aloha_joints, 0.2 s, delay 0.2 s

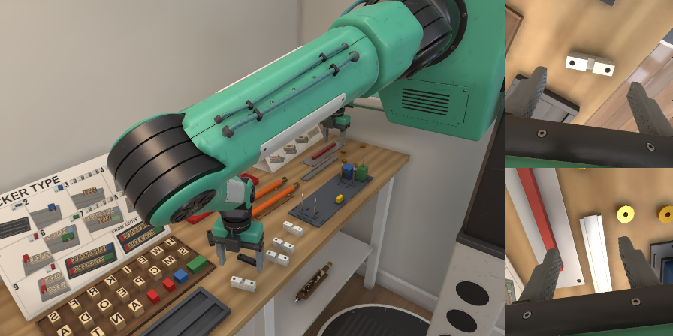R joints 8 32 -17 97 33 -95 108, 498 -353 84, 0 0 -100, -100 0 0, 62. L joints 43 74 -96 119 48 -54 -6, 323 385 82, 0 0 -100, -91 -42 0, 86. Torso joints 851. Base. Camera -131 801 694, 60 -63 -49, -74 -67 -5
[0.756, 1.295, -1.677, 2.071, 0.841, -0.947, -0.106, 0.78, 0.147, 0.557, -0.289, 1.694, 0.577, -1.660, 1.887, 0.56, 0.851, 0.000, 0.000, 0.000]

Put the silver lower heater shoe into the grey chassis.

[0.757, 1.294, -1.677, 2.070, 0.843, -0.948, -0.108, 0.78, 0.152, 0.508, -0.328, 1.700, 0.531, -1.668, 1.926, 0.45, 0.851, 0.000, 0.000, 0.000]
